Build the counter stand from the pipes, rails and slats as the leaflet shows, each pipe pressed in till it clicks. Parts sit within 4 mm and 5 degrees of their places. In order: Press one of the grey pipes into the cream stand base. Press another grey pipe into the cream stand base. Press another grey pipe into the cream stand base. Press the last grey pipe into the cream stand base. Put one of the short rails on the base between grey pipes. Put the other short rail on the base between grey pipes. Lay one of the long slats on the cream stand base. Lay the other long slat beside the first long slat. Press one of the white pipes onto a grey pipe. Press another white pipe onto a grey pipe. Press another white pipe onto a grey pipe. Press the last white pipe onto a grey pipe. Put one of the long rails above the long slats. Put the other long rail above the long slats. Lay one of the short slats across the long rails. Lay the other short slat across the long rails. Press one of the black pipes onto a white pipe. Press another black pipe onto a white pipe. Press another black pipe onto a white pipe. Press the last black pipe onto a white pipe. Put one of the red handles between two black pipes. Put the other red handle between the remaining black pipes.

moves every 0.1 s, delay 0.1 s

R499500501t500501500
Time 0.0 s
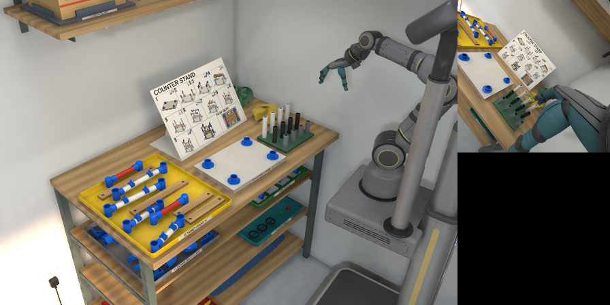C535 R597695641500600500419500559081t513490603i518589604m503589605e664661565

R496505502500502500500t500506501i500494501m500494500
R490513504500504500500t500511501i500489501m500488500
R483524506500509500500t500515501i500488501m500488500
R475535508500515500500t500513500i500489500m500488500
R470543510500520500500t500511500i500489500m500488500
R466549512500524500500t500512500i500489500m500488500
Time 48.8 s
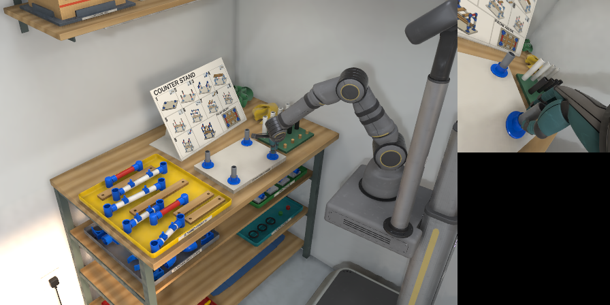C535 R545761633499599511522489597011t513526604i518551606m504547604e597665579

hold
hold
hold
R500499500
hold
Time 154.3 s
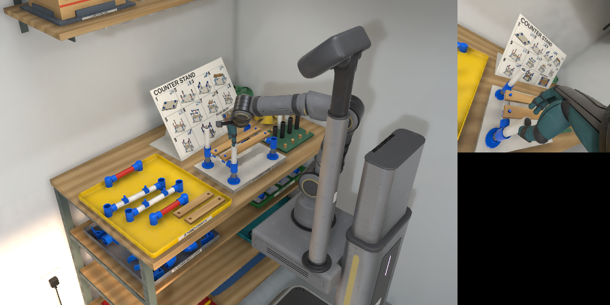C535 R506721595496600500486499599034t513516604i518563606m503562605e584667537

R528473550500504499500
R533495561500504499500
R536510566500504499500
R537519566500504499500
R537521565500505499500
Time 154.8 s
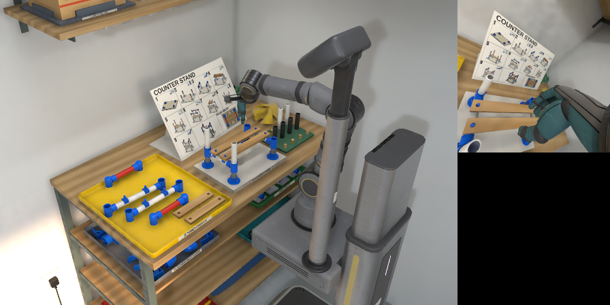C535 R516714615498600500491500600035t513516604i518563606m503562605e582666540

R537522564500505499500
R536522564501505499500
R535522564501504499500
R535522565501504499500
R535522566501504500500
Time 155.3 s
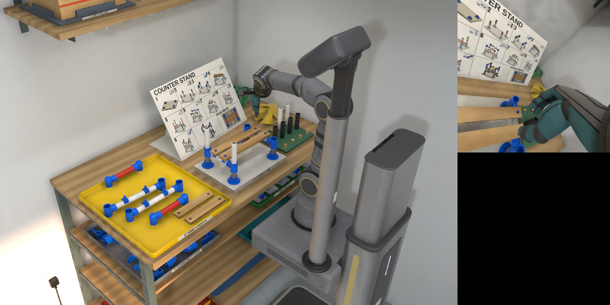C535 R529722639499600499497501600035t513516604i518563606m503562605e573665549

R535523567501505500500
R535523568501505499500
R535524568501505499500
R535524567501504499500
R535524565501504499500
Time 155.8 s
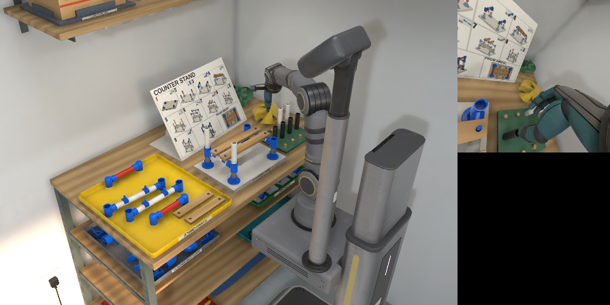C535 R542730664500600499503501600035t513516604i518563606m503562605e562669566

R534525562501504499500
R532527557501504500500
R526529546501503500500
R519528533
R511521520
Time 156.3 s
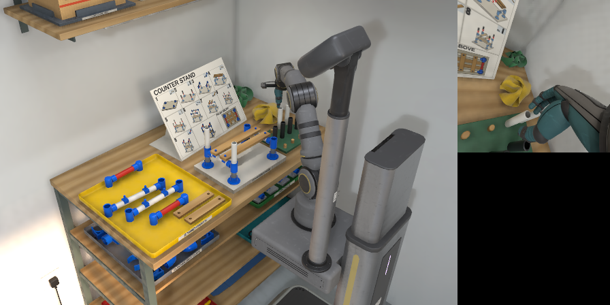C535 R554740686501600500508500600035t513516604i518563606m503562605e559679584

R505512510501501500500
hold
hold
hold
hold
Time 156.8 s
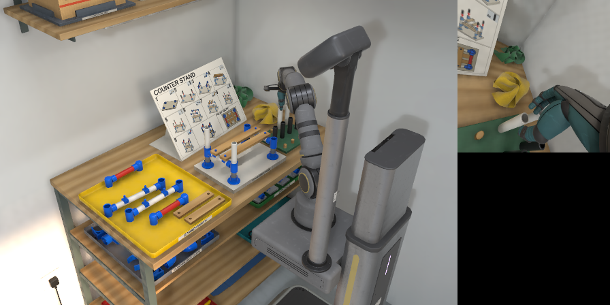C535 R556744690501600500509500600035t513516604i518563606m503562605e559681587

R499507501
R498515501
R498524501500500501500
R499528500
R500527500
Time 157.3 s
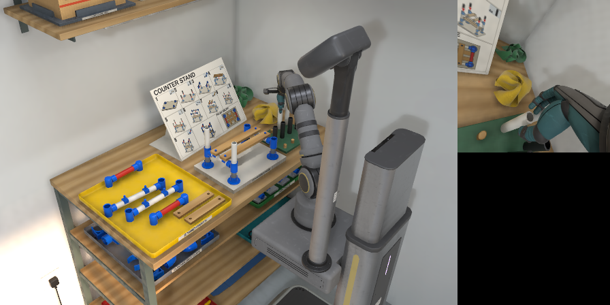C535 R556748690500600500509500600035t513516604i518563606m503562605e559682587

R500522500
R500514501
hold
hold
hold
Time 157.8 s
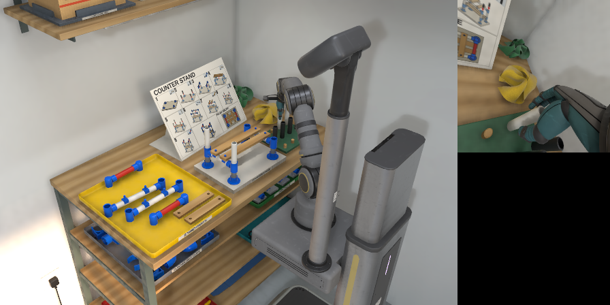C535 R556755690500600500509500600035t513516604i518563606m503562605e559684589

hold
Rt500503500i500495499m500497500
R500501500t500505500i500493499m500495500
Ri500494500
Rt500504500i500496500m500495500
Rt500503500i500496500m500495500
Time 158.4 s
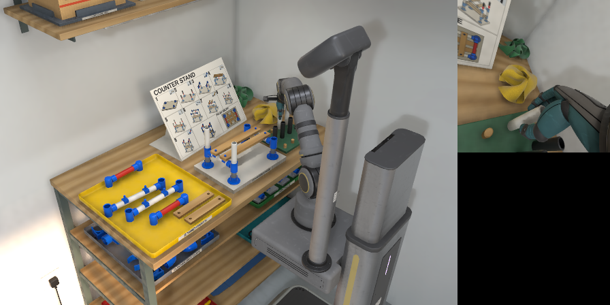C535 R556756690500600500509500600024t513520604i518557605m503557605e559684589

Rt500503500i500495500m500495500
Rt500503500i500495500m500495500
Rt500504500i500495500m500495500
Ri500495500m500495500
Rt500499500i500498500m500495500
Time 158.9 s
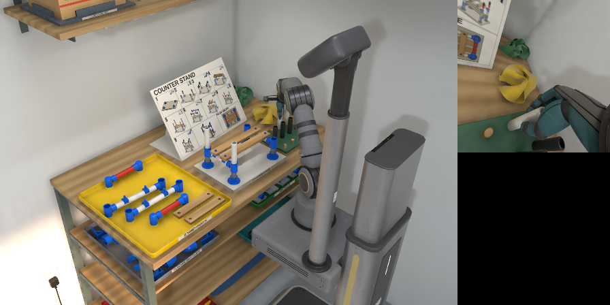C535 R556756690500600500509500600015t513523604i518551606m503551605e559684589

Rt500503499i500498499m500499499
Rt500509498i499495498m500499499
R500499500t500512497
R500492500m501498499
R500483499i500494498m501496498
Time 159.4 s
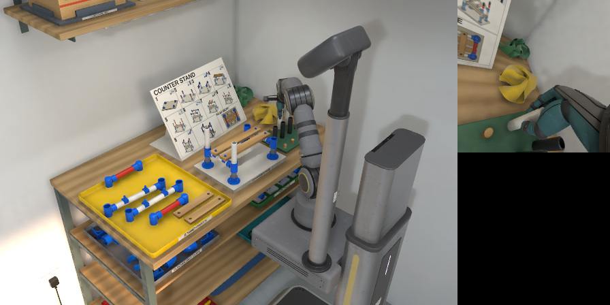C535 R556756690500600500509500600013t513525604i517550605m503550606e559684589

R498470498t501509498i500493498m501495498
R495459495t501510498m500495498
R487451489499500500500
R479449481t501511497
R469451472
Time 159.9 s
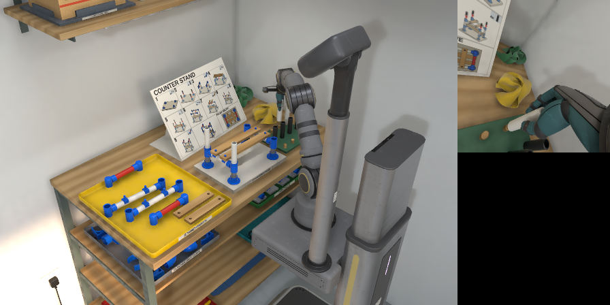C535 R553741687500600500509500600012t513525604i518549605m503550605e559679584

R463455466
R457461461t502513496i499492497m500495498
R453468459
R450478458
R449489459t501513496
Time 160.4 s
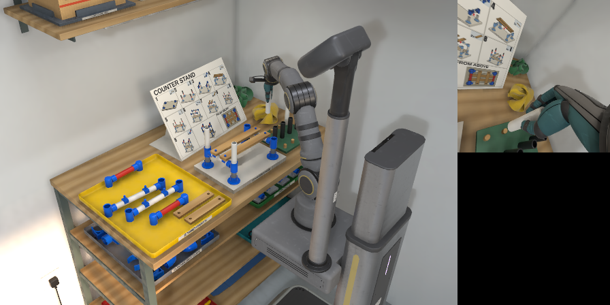C535 R537726673500600500509500600012t513525604i517549605m503550605e557672571

R451499460
R456507462
R465512470
R475515479
R485512488
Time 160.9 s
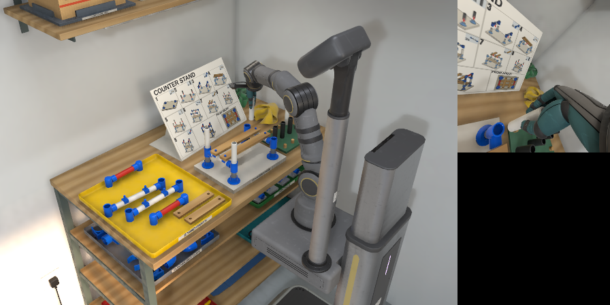C535 R522728660500600500509500600012t513525604i517549605m503550605e556670564

R492508494499500500500
hold
hold
hold
hold
Rt500512496
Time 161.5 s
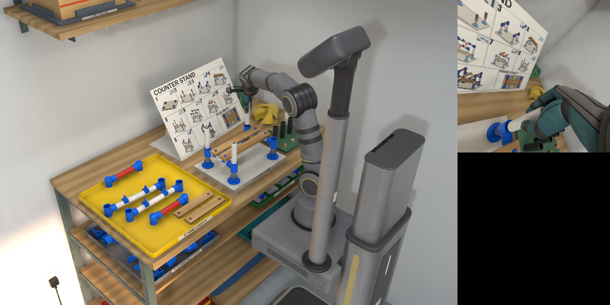C535 R520730658500600499509501600012t513525604i517549605m503550605e555670563

R500501501501499500500t500510497i500493497m501496498
R500503501502499500500t499508498i500494498
R499505501i500495499m501497499
R499506501502500500500t500507498i500496499m500497499
R499506500
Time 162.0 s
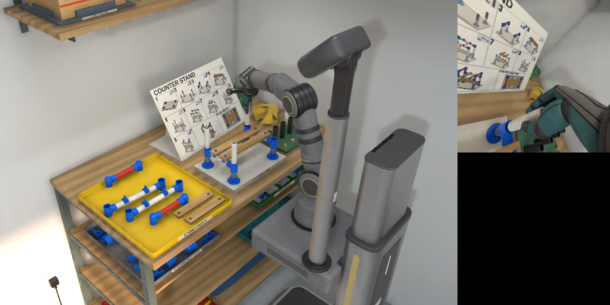C535 R519732658500600501508499600013t513524604i518549606m504550605e555670563

R500507500
R500507500i499497499
R501508501t501506499
R501507500
R501507500
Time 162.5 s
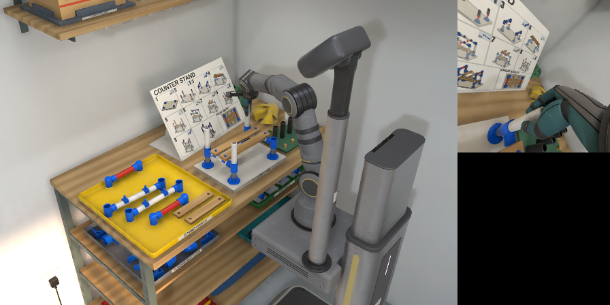C535 R519734658500600502508498600013t513524604i518549606m503550605e554670563

R500507500
R500507501
R500507501
R500506501
R500504500
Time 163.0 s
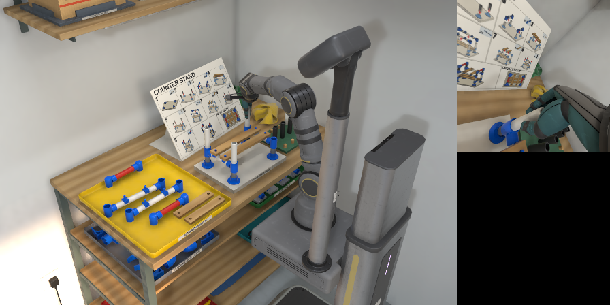C535 R519737658500600502508498600013t513524605i517549606m503550605e554670563

R500503500
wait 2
Rt500505499i500497499m500498499
R500501500t500502500i500499500m500499500
R500500500t500499500i500501500m500501500
Rt500498500i500501500m500501500
R500499500t500498500i500502500m500502500
R501497500t500497500i500503500m500503500
R501488500t500495500i500508500m500508500
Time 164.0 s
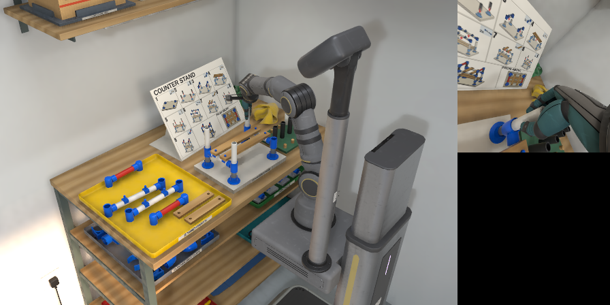C535 R519737658500600502508498600016t513523605i518551606m503552606e554670563

R501477501t500492500i500512500m500511500
R502461502t500495500i500509500m500508500
R506450505
R516447514
R527451525
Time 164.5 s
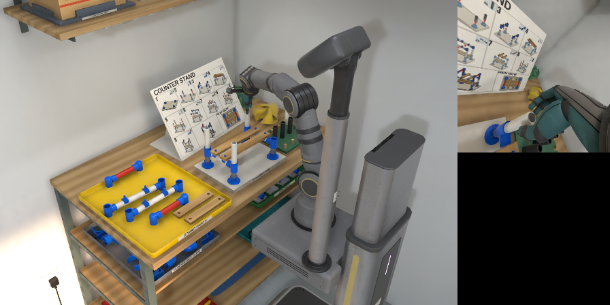C535 R520728658500600502508498600034t513516605i518562606m503562606e556669562

R540466536499500499500
R549483543
R554501545
R556513546
R555523546
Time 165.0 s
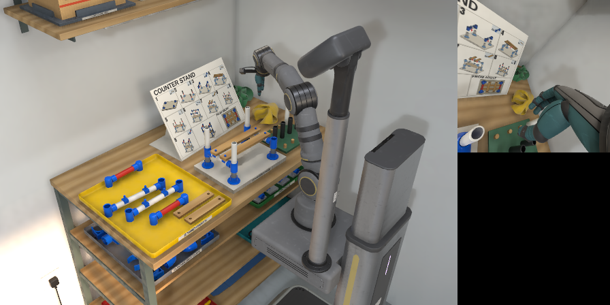C535 R534716671501600501508499600034t513516605i518563606m503562606e557672569

R553531546
R549539544
R546544542500500500500
R542545539
R539544536
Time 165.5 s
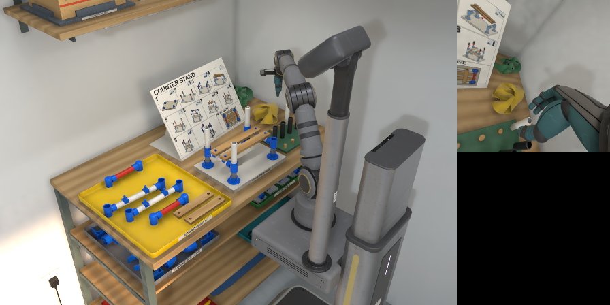C535 R555729689501600500508500600034t513516605i518563606m503562606e560681587

R531540529
R523535521
R514524512
hold
hold
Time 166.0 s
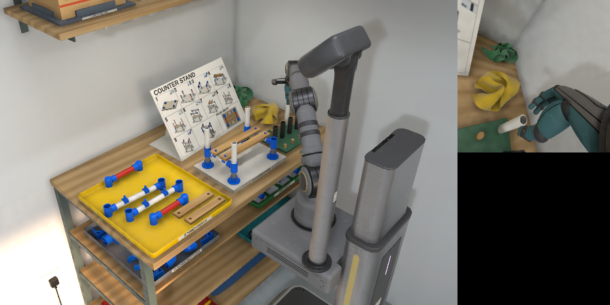C535 R565743699501600500508500600034t513516605i518563606m503562606e563688595

hold
hold
hold
R499507499
R498516499500501501500
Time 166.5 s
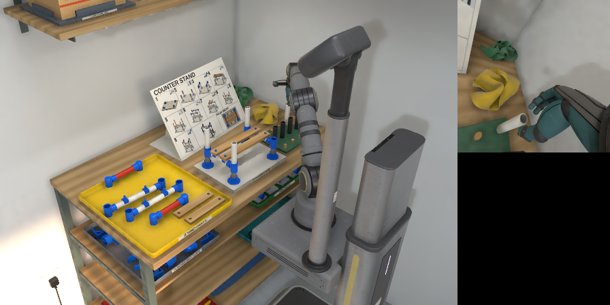C535 R566744699501600500508500600034t513516605i518563606m503562606e563688595

R497526499
R498531500
R498529501
R498524501
R499516501
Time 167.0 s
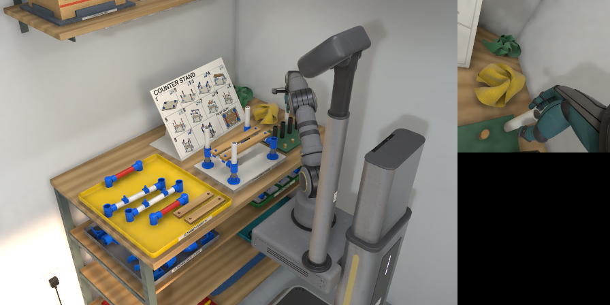C535 R565754699500600500509500600034t513516605i518563606m503562606e562690596

hold
hold
hold
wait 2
R499500499t500507500i500493500m500494500
R499501498
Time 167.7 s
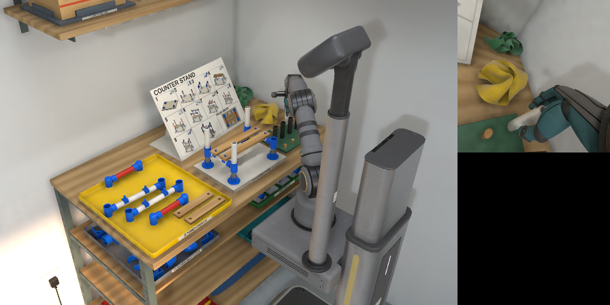C535 R565756699500600500509500600034t513516605i518563606m503562606e562691597

Rt500507500i500493500m500494500
Rt500506500i500493500m500494500
Rt500505500i500493500m500494500
Rt500504500i500493500m500494500
Rm500494500
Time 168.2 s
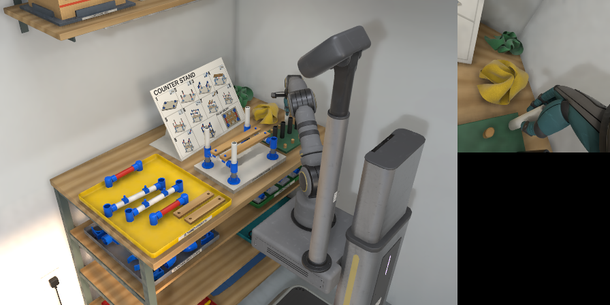C535 R564756699500600500509500600015t513525605i518552606m503553606e562691597

Rt500503499i500496499m500499499
Rt500509498i500494498m500498499
Rt501514496i499492497m501497498
Rt501517495i499490496m501496498
Rt502515495m501495498
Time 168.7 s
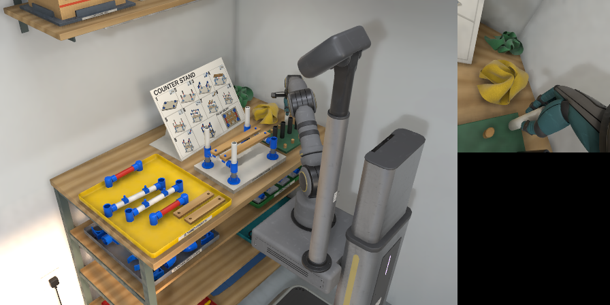C535 R564756699500600500509500600013t513525605i518550606m503551606e562691597

R500498500t502516495i499489496m500494498
R499490500
R499480500
R499466497500501500500
R498455491500502500500
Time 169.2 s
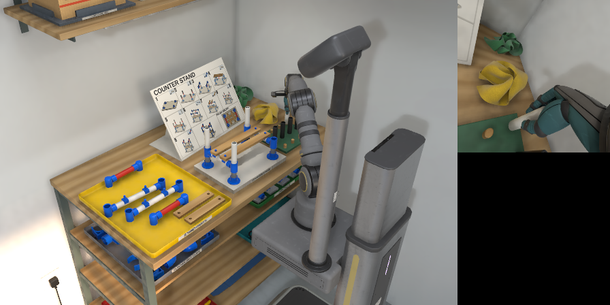C535 R564753699500600500509500600012t513526605i517549606m503551606e562689596

R494448479500504500500
R489446465500506500500
R484448452500507500500
R481453443499507500500
R480462436499507499500
